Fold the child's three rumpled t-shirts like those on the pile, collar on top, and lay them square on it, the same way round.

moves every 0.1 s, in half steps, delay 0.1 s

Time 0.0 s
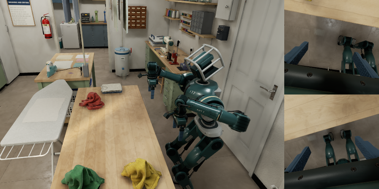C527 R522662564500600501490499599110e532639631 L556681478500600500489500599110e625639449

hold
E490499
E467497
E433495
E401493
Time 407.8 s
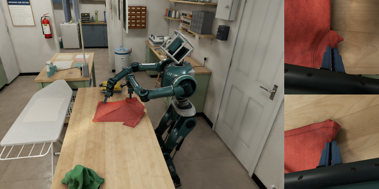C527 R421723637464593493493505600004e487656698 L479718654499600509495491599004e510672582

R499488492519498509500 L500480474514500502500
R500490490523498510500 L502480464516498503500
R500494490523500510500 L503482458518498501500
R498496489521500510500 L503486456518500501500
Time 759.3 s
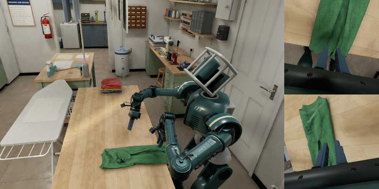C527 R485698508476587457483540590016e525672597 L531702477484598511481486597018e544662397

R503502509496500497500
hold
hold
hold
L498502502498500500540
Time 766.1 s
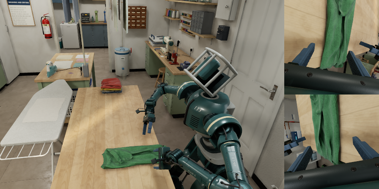C527 R514709510486568428473567569100e550674619 L524709454461569561500433575080e596663366

hold
L500500500
hold
B499500500
B491502497
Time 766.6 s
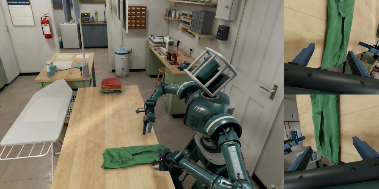C527 R514709510486568428473567569100e550674619 L524709453460568562500432574080e597662366

B477505493
B467507490
B467506491
B480504494
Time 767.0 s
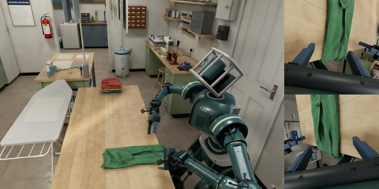C527 R524709512485568428474567569100e560674620 L533709454462568563502432574080e603662366

hold
L494504499500500500500
hold
hold
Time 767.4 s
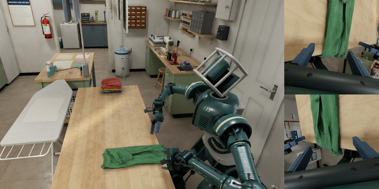C527 R527709512484568428475567570100e567674620 L535709455462568563502432574080e607662365

L502498500
hold
hold
L502500500500500500520
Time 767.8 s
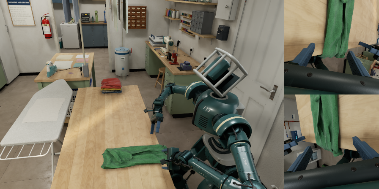C527 R527709512484568428475567570100e567674620 L535709455462568563502432574080e607662365

R504498499 L504500502
R510498497498498500500 L508500503502502500500
R521500497498494500500 L517498508502504500500
R529502494496492501500 L526498513504506502500
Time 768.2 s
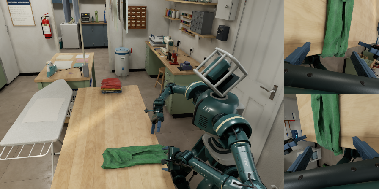C527 R529709512485567428474568569100e567674620 L537709455462567564503432573100e607662365

R541502491494490501500 L538498519506508503500
R550506488492486501500 L546502520508510503500
R552510487492484501500 L550506521508512503500
R552516487492482501500 L548512522509514505500
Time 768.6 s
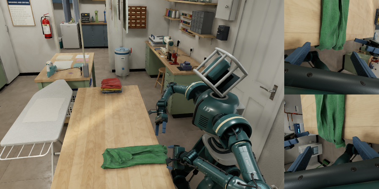C527 R538710510491564424468571563100e570673622 L545709459465563569509429570100e611661365

R544520486490482501500 L539520523511516506500
R534526484486482502500 L529526522511514506500
R518536486486490502500 L518534516511506506500
R507544491488500500500 L510540513512500504500
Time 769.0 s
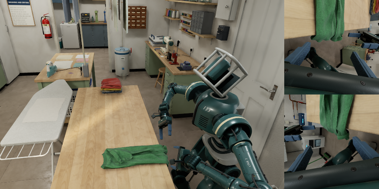C527 R547714507500557418460575552100e572675623 L552714464470556577519425563100e614662365

R505548493488502498500 L505546509512498504500
R505550495490502499500 L499548506510498503500
R502542496492502501500 L497542506508498503500
R500532498494502501500 L497532506
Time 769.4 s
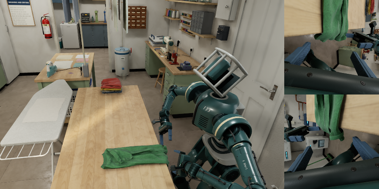C527 R548724505499550413461579546100e575680622 L553723466467549581520420557100e613667366

R500520498 L499522504502498500500
R500512498498502500500 L500514500502498500500
R500506500
L498502500
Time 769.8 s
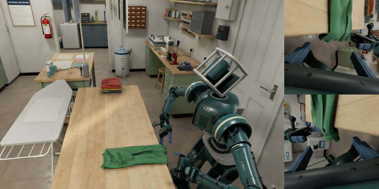C527 R548729505498547412461581544100e576683621 L553728467466547581520419555100e612671367

hold
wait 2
R498500498 L500502500
R499500496 L498504502502498500500
R499500492498502500500 L496506503502496502500
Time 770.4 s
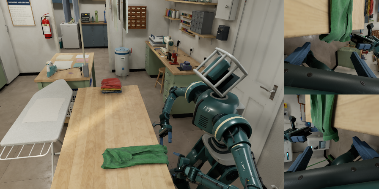C527 R548729505498548412461581544100e576683621 L553728467466547581520419555100e612671367

R499500490498504500500 L496508503502494502500
R497502490498506500500 L496508503502494500500
R495502489498506500500 L495508505502494500500e503516504
R497502490498506500500 L493508505502494502500
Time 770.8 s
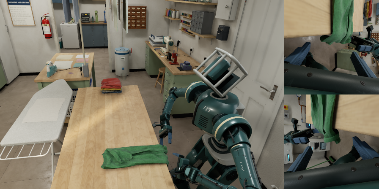C527 R547729503496547412462581545100e575685620 L552729467463546581519419555100e611672367

R498500488498504500500 L493506505502492502500e515526506
R498500488498504500500 L493504505502494500500
R498500488498504500500 L495502507502496500500
R500500488498504500500e495506493 L493500507502496500500
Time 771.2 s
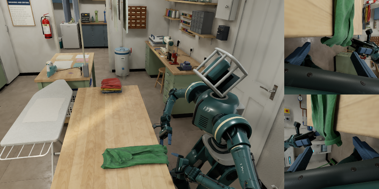C527 R546729500493545411464582545100e575687618 L551731469458544580517418554100e613677368

R500500488 L495502507500496500500
R500500488500502502500 L495500507500496500500
R500500488500504500500 L494500511
R502500488 L494500511502498500500
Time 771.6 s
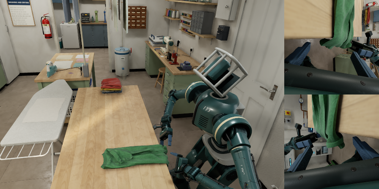C527 R546729498491544411465582545100e574689617 L549731470456544579516418554100e615682370

R501502490498502500500 L495502509500496502500
R499500490498502502500 L493500509500496502500
R499500490 L495500509
R501500492500502500500 L496500512500498500500
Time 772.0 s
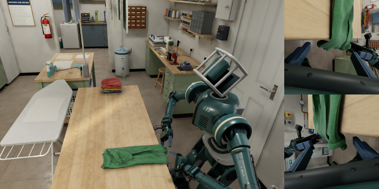C527 R547729495489544411466583545100e575692615 L548731473454543578515418555100e616686372

R501502492500504500500 L496500512
R501500492 L496500512502498500500
R499500492500502500500 L495500509
R499498492 L497500510500498500500
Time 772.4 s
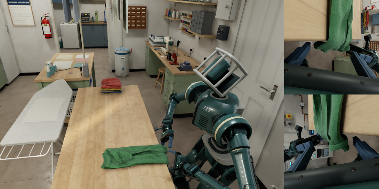C527 R547729494487544411466583545100e577695614 L547731475453542577515417554100e617690374

R499498492500502500500 L497500510500496500500
R501498492 L497500508
R503500494 L497502506
hold
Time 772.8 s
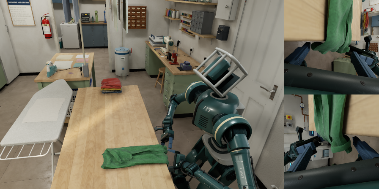C527 R547729492486544411467583546100e577697612 L546731477452542577514417554100e618694377

hold
hold
R498500502498502500460 L500498500500500500460
R498498504498502500460 L500496498500500500460
R495498505500500500460 L498490498500500500460
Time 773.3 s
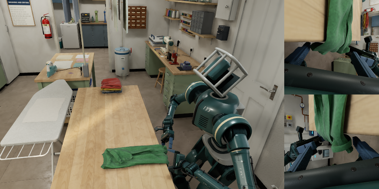C527 R547729492486543411467583545096e578698612 L546731477452542577514417554098e618694377

R493496507500500498466 L496486498500500500463
R491496507499502496500 L498484498502500496500
R493494505499504496500 L500484498503500494500
R496494501499502496500 L502488500503500494500
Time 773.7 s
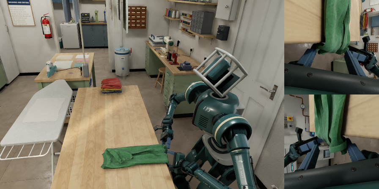C527 R545728493486543411469584545060e577696613 L546728477452542577513417554062e618693376

R498496500499502496500 L502492502502500496500
L500496502502502498500
R500498498 L500498500
L502500500500500498500
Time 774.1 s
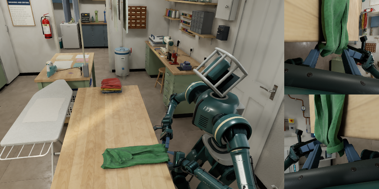C527 R545727493485542411472585545053e577696613 L546726477454542578511415552052e616692375

L502500500
hold
hold
R500500502500500498460 L498500498500500500460
R499502504501502496460 L499502496500498498460
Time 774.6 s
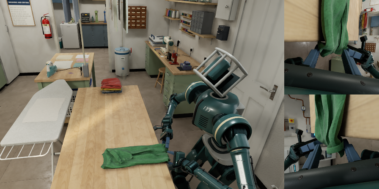C527 R545727493485542411472585545053e577696613 L546726477454542578510415552052e616692375

R497502506501502494460 L499502494503498494460
R495502505501504492460 L499504490503496492460
R493504507501504490490 L498504488503496490467
R495504507501504490490 L497504490503496490500
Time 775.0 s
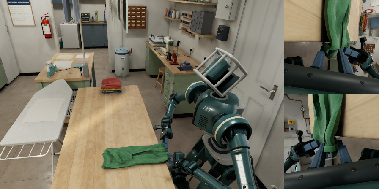C527 R544727494486544411476586546024e577695614 L546727476454543578506414551024e616690375

R495504507501504492490 L497502494503496494500
R497502506501502496490 L499502496
R499502504500500498494
R500502502500500500495
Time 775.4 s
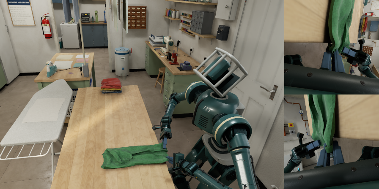C527 R543728495486545412482586547009e577695614 L546727474454543578501413549004e617689374

R498502500
hold
hold
hold
